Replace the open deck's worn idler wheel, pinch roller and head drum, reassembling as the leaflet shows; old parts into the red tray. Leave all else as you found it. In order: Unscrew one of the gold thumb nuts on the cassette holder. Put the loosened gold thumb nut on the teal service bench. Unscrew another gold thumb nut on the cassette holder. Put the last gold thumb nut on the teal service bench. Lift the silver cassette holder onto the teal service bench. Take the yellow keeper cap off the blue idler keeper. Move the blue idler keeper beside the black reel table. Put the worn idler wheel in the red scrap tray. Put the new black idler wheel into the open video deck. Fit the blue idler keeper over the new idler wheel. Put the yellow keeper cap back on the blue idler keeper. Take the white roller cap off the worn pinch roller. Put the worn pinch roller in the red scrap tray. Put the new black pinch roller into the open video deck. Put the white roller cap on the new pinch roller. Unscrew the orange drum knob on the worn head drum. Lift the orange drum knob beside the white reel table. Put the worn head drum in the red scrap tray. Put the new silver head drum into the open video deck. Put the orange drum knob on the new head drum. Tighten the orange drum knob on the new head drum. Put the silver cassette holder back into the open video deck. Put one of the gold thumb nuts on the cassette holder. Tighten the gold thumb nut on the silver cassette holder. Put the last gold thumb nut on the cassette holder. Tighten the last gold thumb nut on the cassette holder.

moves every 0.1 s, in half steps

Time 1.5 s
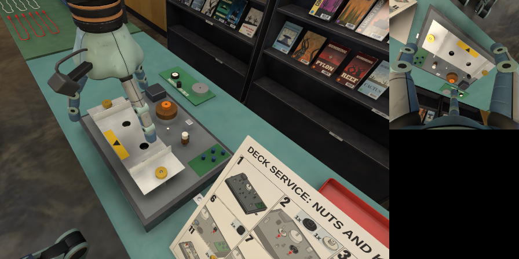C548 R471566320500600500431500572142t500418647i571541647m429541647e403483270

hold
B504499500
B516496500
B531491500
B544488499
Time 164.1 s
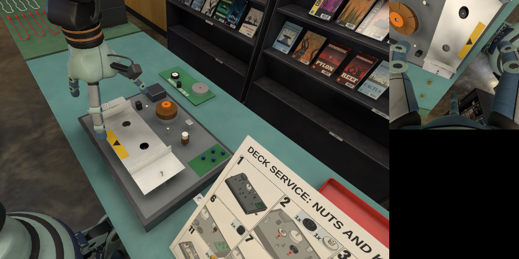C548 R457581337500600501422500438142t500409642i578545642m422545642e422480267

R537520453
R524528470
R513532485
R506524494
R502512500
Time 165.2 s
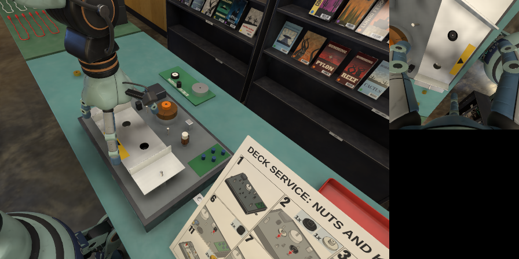C548 R463589329500600500422500437142t500409642i578545642m422545642e421479270

R502518502500498500500
R500524500
R500526500
R500526500
R500528500
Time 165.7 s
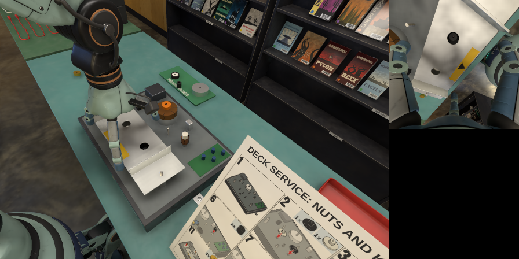C548 R463596330500600500423500436142t500409642i578545642m422545642e423479274

R500526500
R500518500
R500510500
hold
R500502500
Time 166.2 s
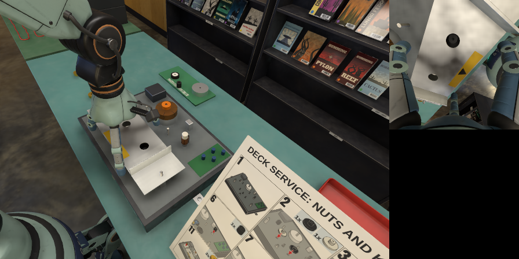C548 R463600330500600500423500437142t500409642i578545642m422545642e425480276

hold
hold
Rt500507504i495497504m503498503
hold
Ri494497504m504498503
Rt500503501i492496502m506497503
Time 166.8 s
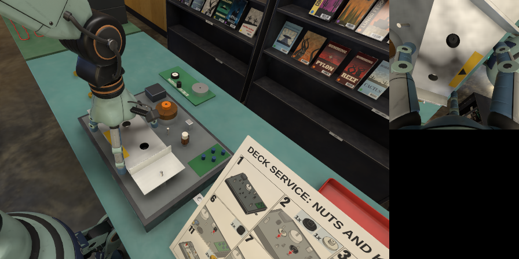C548 R463600330500600500423500437142t500416646i573542646m425543645e425480276

Rt500502501i493496502m506496503
Ri495497501m505497502
Rt500496498i501500500m504498501
Rm505497500
hold
